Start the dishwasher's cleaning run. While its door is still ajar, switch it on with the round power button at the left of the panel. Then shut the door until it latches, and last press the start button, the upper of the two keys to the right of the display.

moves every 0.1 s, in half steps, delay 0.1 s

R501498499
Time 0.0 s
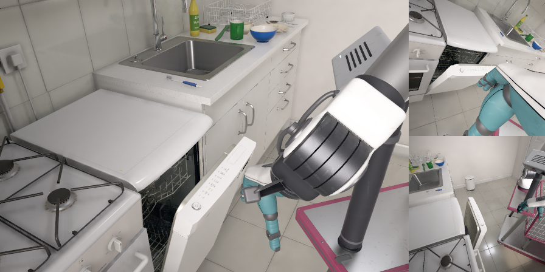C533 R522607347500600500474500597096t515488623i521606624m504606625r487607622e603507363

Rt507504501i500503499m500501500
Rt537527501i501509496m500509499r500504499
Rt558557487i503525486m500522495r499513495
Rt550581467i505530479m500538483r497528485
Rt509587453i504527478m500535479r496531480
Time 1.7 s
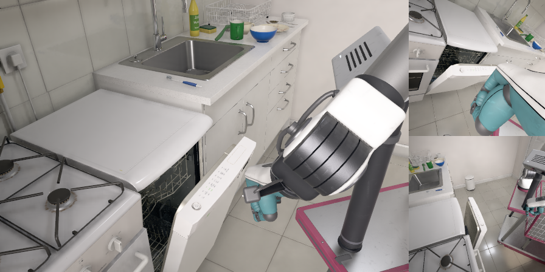C533 R522607347500600500474500597000t524547582i517552626m506543575r490540568e603507363

Ri501496499e515500476
Re521502464
Ri500499500e523504461
Re523504461
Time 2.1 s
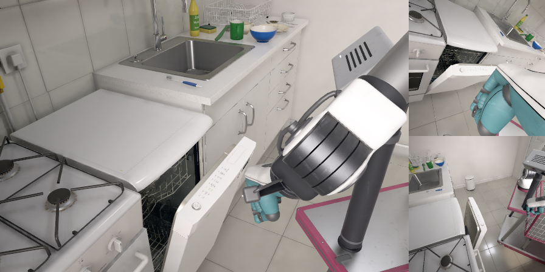C533 R522607347500600500474500597000t522544581i517548624m506543574r490540566e605507359

Re522506460
Re523508459
Re522510457
Re523512456
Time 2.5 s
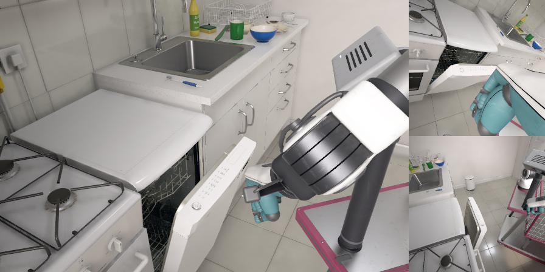C533 R522607347500600500474500597000t522544581i517548625m506543574r490540566e610508351

Re523514453
Re523518450
Re523520450
Re522524449
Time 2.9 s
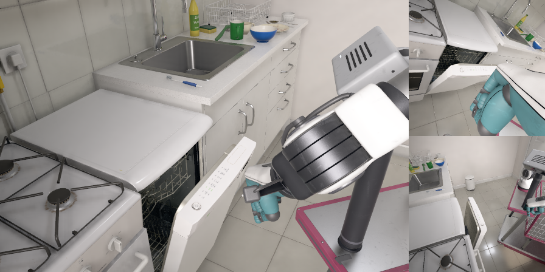C533 R522607347500600500474500597000t522544581i517548625m506543574r490540566e615511341

Re522528446
Re522530446
Re522534443
Re520540442
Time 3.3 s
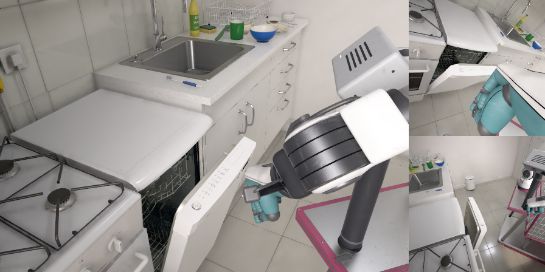C533 R522607347500600500474500597000t522544581i517548625m506543574r490540566e619517330

R500492500e518532453
R499474504503496500500e513506490
R493452510506490503500e512482517
R486426523507484504500e513470532
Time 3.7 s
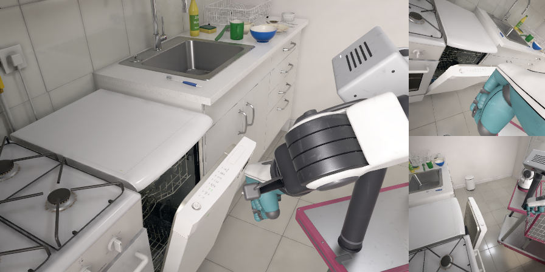C533 R522605347500600500473500596000t522544581i517548625m506543574r490540566e623522322

R481408534509480503500
R478402543510478504500
R475410549510476504500
R476414560511472505500
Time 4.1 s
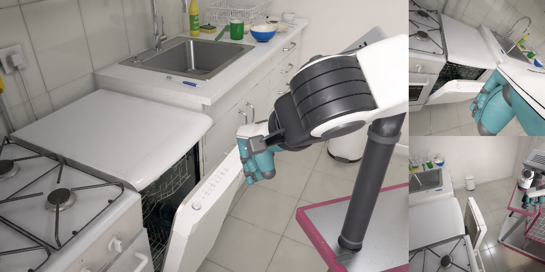C533 R518588354497600506460494592000t522544581i517548625m506543574r490540566e626515330

R476426568510470507500
R474442575510466507500
R472458581509466506500
R469472587507466507500
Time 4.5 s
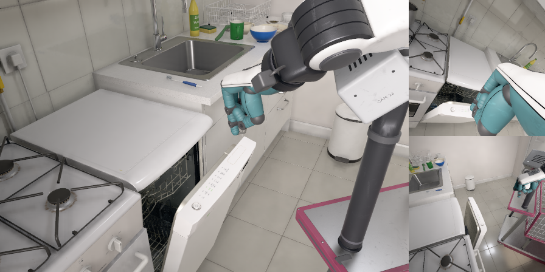C533 R512572369492599512442486580000t522544581i517548625m506543574r490540566e629507343

R468478597506468508500
R472482595506468508500
R475486592506466508500
R476494597506466508500
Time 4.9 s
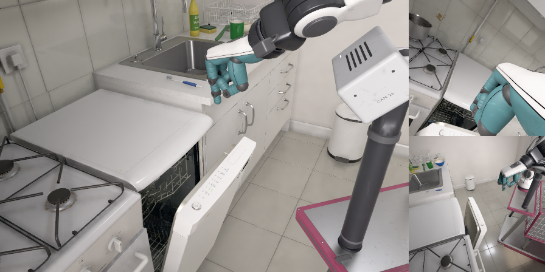C533 R505568388484598513425479563000t522544581i517548625m506543574r490540566e629500359

R478504590504470510500
R482512574503474508500
R483518558502478507500
R482520547502482507500
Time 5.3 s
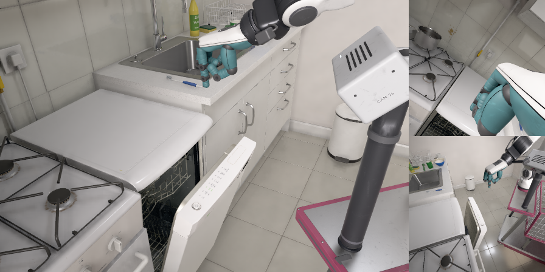C533 R501568407476596512414473544000t522544581i517548625m506543574r490540566e627497375

R487520537501486504500
R493518527501490504500
R496516518501492504500
R496516516501492504500
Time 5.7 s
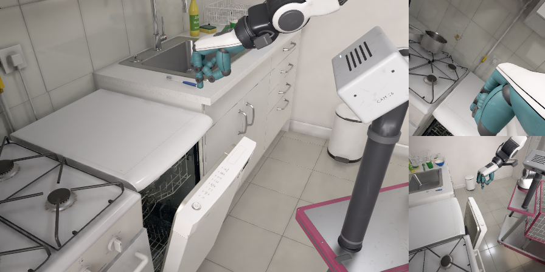C533 R498573416472595511411470534000t522544581i517548625m506543574r490540566e624497381

R496518518500492503500
R497516517500492503500
R497516517500492503500
R497522514501492504500
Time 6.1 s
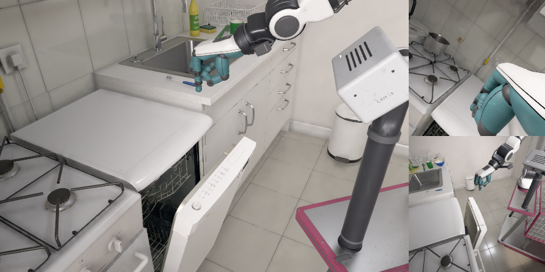C533 R496577420469595509410468529000t522544581i517548625m506543574r490540566e622497387

R499554510506488506500
R500590500507484507500
R499604496507484507500e442518525
R500606492507486507500
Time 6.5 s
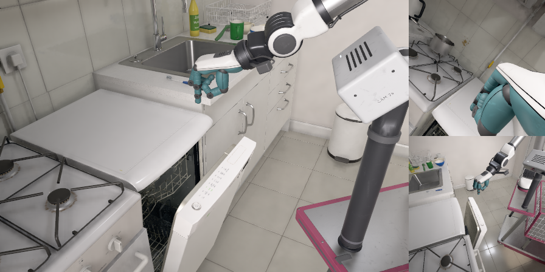C533 R496588422465593510409464520000t522544581i517548625m506543574r490540566e617498393

R501606490506490508500
R504606484506492508500
R505610483506492506500
R504606482506494506500
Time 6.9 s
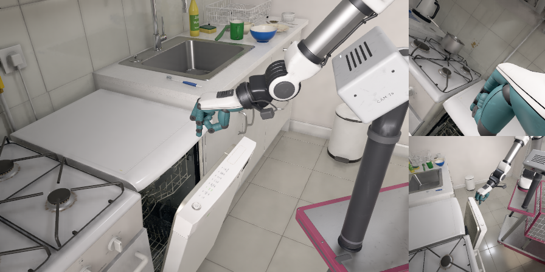C533 R496611421459591511410458511000t522544581i517548625m506543574r490540566e601504396

R500604480504496504500
R498604476504496504500e406562488
R502606472504496504500e407570496
R506604467504498504500e415572519
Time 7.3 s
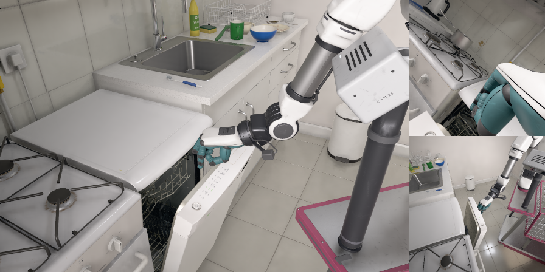C533 R495633417456589513411455506000t522544581i517548625m506543574r490540566e583515395

R508582477504500504500e437560534
R505558483e455548523
R503528491
R501508496
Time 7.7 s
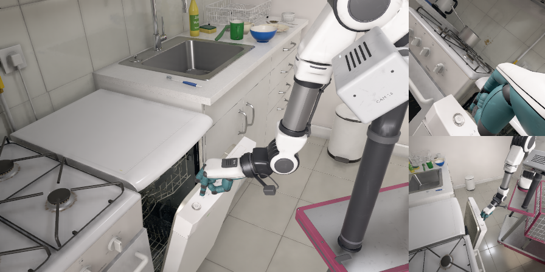C533 R496651412454587515412453504000t522544581i517548625m506543574r490540566e569528399

hold
hold
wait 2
R501494499
hold
